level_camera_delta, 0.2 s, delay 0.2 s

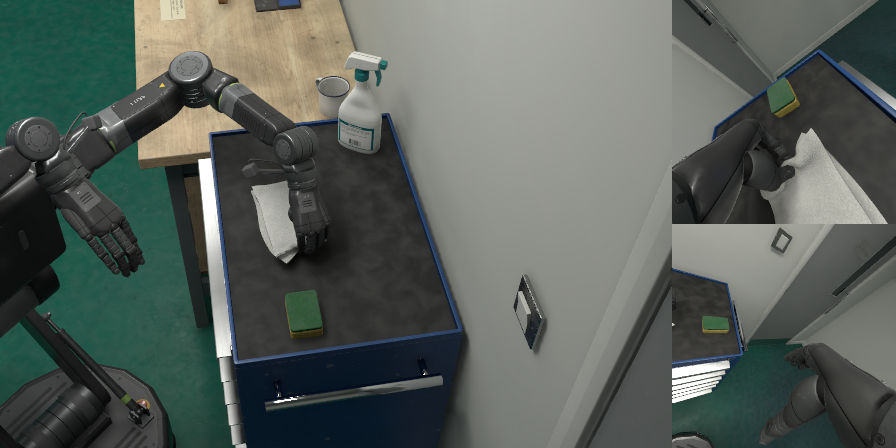R -367 1062 901, 0 100 0, 82 0 -57, 96, tips 15 -12 123, 21 106 124, 4 106 125, -13 107 122, -28 104 102. L -57 1338 1142, -2 100 7, -29 -7 95, 2, tips 15 -36 125, 21 -54 126, 6 -53 127, -13 -47 122, -27 -49 109. Camera 1377, 1 74 67, 100 -1 0

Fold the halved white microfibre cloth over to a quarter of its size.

R499500501 L482436556480500494498t505464482i499522490m499512494r500500500l500500500
